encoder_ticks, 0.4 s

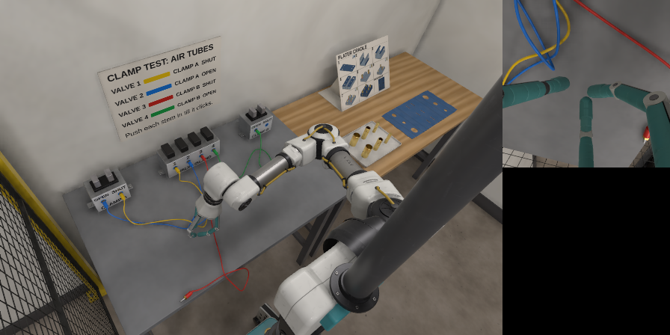R joints 73 28 -90 127 65 -79 -62, 429 86 947, 9 26 -96, -95 31 0, 17, tips 0 -29 200, 7 4 200, -7 4 199. Torso joints 431. Base. Camera -47 306 1955, 47 -42 -78, -59 -81 8
2876,2364,1020,3496,2783,1154,1337,17,0,-29,200,7,4,200,-7,4,199,431,0,0,2048

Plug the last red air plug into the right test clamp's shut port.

2873,2250,976,3531,2779,1157,1278,17,0,-28,199,7,4,199,-7,4,199,430,0,0,2048
